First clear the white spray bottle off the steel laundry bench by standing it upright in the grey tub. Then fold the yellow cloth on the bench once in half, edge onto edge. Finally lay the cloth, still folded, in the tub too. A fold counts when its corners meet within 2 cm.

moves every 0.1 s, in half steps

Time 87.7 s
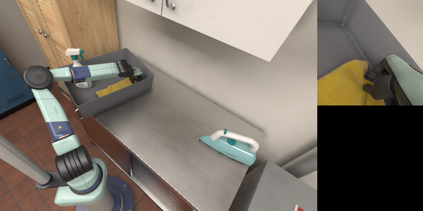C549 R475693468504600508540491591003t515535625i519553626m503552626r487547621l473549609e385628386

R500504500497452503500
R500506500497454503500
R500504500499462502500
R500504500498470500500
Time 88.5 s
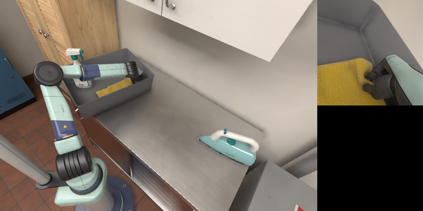C549 R475694468501600507512493599002t516535625i519554626m503551626r487547621l473549609e397621387

Rm502490495
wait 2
Rt502530487i500483493m501493496r500502501l499502500
Rt500514494i501496497m500503498r500508501l498507501
Rt499495499i502511499m499517501r499518501l498520501
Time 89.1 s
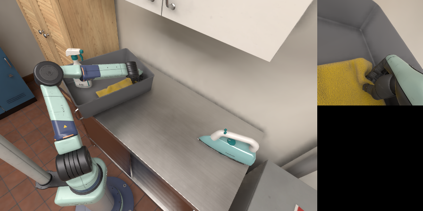C549 R475694468501600507511493599004t517536625i519556627m504554626r487552622l471553610e397621387

Rt498488500i503515499m500513500r500519500l500519500
Rt498486500i502514499m500513499r501513500l501513499
Rt498488500i501511499m500508499r501508499l501507499
Rt499496500i500503500m500505500l501504500
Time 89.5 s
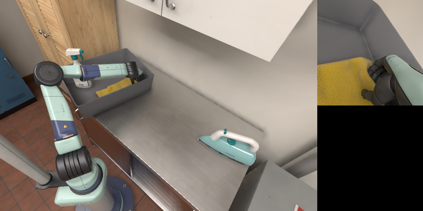C549 R475694468501600507511493599033t515522624i521572625m504570625r488569622l472571609e397621387

Rm500502500l501503500
Rt500502500
Ri500499500r500501500
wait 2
R500492500
R498476500
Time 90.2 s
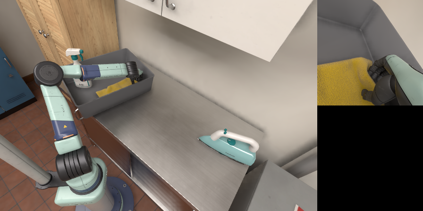C549 R475694468501600507511493599032t515523624i521571625m504570625r488571621l473573609e397621387

R497460503
R491450504
R483444506
R473440508
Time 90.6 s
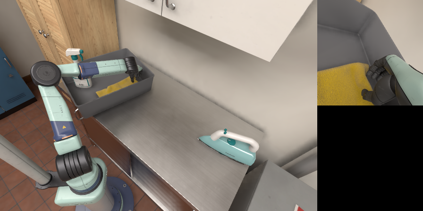C549 R473686468501600507511493599032t515523624i521571625m504570625r488571621l473573609e396619385

R468442512
R468450512
R474464510
hold
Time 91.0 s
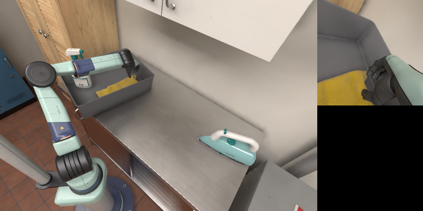C549 R469678470501600507511493599032t515523624i521571625m504570625r488571621l473573609e393618382

hold
R498496500
hold
hold
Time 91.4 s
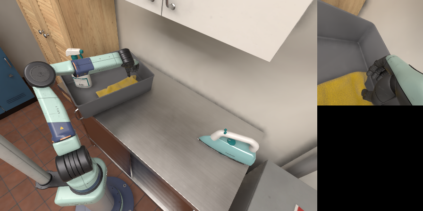C549 R468678470501600507511493599032t515523624i521571625m504570625r488571621l473573609e393618381

Re495508505
Re489520513
R500502500e483532523
Re478540528
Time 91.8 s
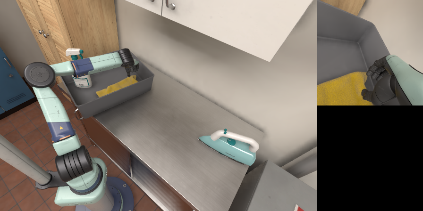C549 R468678470501600507511493599032t515523624i521571625m504570625r488571621l473573609e392620383

R491492490498504500500
R476476475496510501500
R452460454494518501500
R431450432492526502500
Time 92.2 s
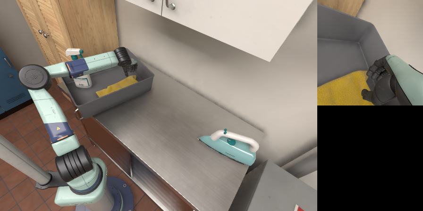C549 R464674466501600505517495598032t515523624i521571625m504570625r488571621l473573609e386623382

R414454413491530504500
R401464402491534504500
R394478398489534505500
R389490397488536503500e381546405
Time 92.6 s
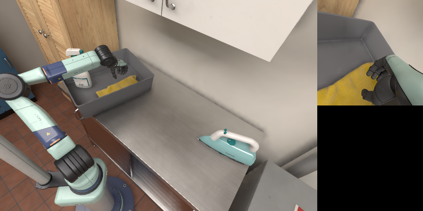C549 R449669451499600500534500594032t515523624i521571625m504571625r488571621l473573609e370623368

R392496398488534503500e386560410
R392500400488534503500e393570412
R405500409491530504500e411566420
R421500426493524504500
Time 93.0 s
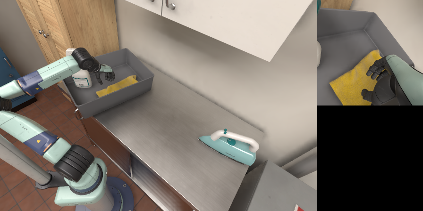C549 R433668436497600496550505586032t515523624i521571625m504571625r488571621l473573609e353632354

R447500451494518501500
R469500472
R487502489496504501500
hold
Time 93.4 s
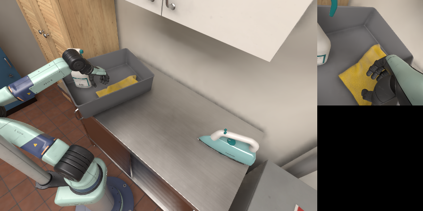C549 R428669431496600494555507583032t515523624i521571625m504571625r488571621l473573609e347637348

hold
hold
R506514501501508498500
R513532501503516497500
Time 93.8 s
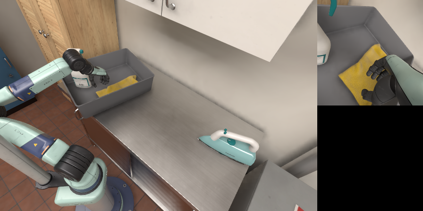C549 R428669431496600494555507583032t515523624i521571625m504571625r488571621l473573609e348637348

R521556501507528494500
R527572502508536492500e474562512
R529580501510540489500e475560506
R529580501510538489500e479550499
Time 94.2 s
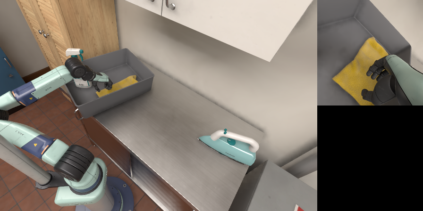C549 R432680431500600499571501571032t515523624i521571625m504571625r488571621l473573609e344646350

R523576501508530492500e485536497
R516570500505520495500e491518496
R513564501
R508556500
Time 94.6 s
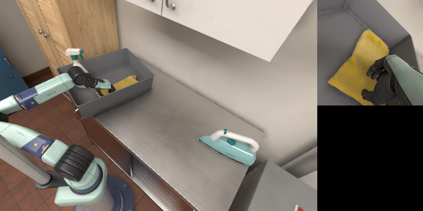C549 R435691432502600501578497563032t515523624i521571625m504571625r488571621l473573609e342650349

R504540501
hold
hold
hold
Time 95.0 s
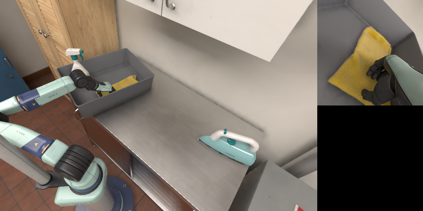C549 R436695432503600501578497562032t515523624i521571625m504571625r488571621l473573609e342651350

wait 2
R500506500
R500512500
R500514500
R498510499
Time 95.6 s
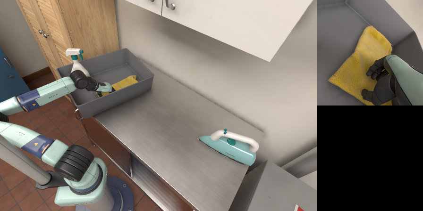C549 R436696432503600501578497562032t515523624i521571625m504570625r488571621l473573609e342651350

R494506499500502500500e494520499
Re489538507
R483504498500504500500t501499500e484552504
R483504498e485558506
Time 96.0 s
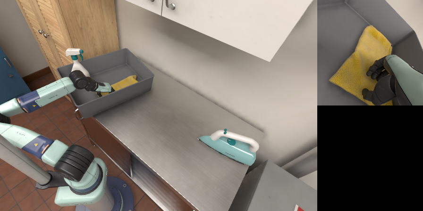C549 R434696432503600502579497561030t514525624i521571625m504571625r488571621l473573609e341655350

R481504498500504500500i500499500e484560504
R473504498500506500500e484564500
R459504499500508500500t501497501m500500501e483582498
R455504500500508500500e484578493
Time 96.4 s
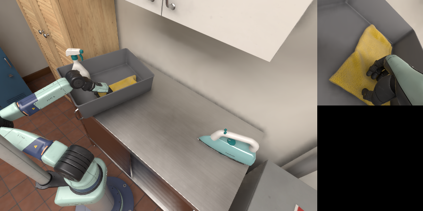C549 R430696431503600502581497559031t515524624i521570625m504571625r488571621l473573609e338664350

R465504500
Rt502497501m500499500
R492504500
hold
Rt501497501
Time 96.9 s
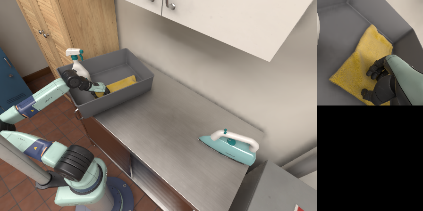C549 R427696431503600502582497557031t515524625i521570625m504570626r488571621l473573609e337671349

hold
hold
Rt501497500
Rt501496500
Rm500500499
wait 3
R496504499499500504500
R486502495492500510500
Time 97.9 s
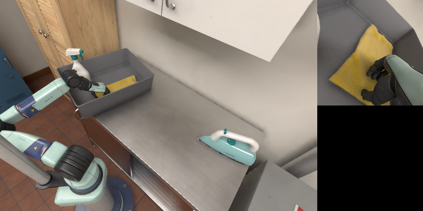C549 R427696431502600501582498557032t515523624i521570625m504570625r488571621l473573609e337671350

R477500491488498519500t501498500
R468500487481496525500t500498500i499500500m500500501
R464498486479496532500
R461496484475494535500
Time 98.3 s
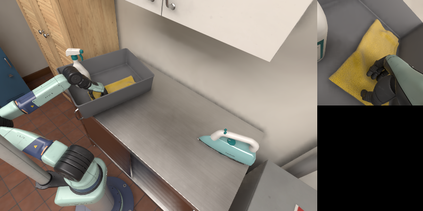C549 R422696429490599492580513558034t516521624i520570625m504570625r488571621l473573609e338663350

R463494484477496532500t499501500
R468494487480496529500t499502500i501500500
R475496489485496522500
Rm500501500
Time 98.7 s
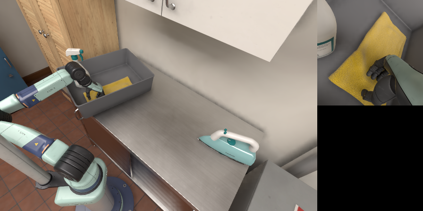C549 R417694427476595482576530558032t515523624i521570625m504570625r488571621l473573609e342653352

hold
hold
hold
R500474498e509466488
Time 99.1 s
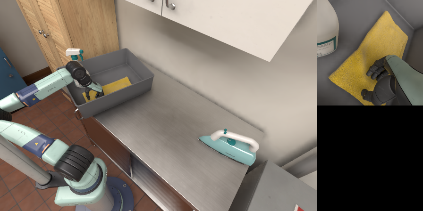C549 R416694427474595481575532558032t515523624i521570625m504570625r488571621l473573609e343652352

R501446496500502498500e514448480
R501408496501502498500e517438477
R503386493503502495500e518446481
R505372486e517452484
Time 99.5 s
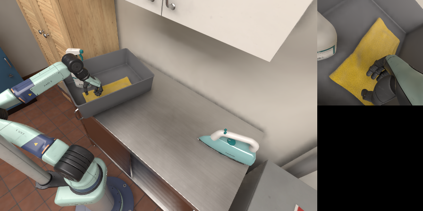C549 R416681426475595482576531557032t515523624i521570625m504571625r488571621l473573609e345644350

R510370473503500495500e515460486
R523382447503500495500e504492499
R535400420503502493500e495516505
R545428395503502493500e488532509
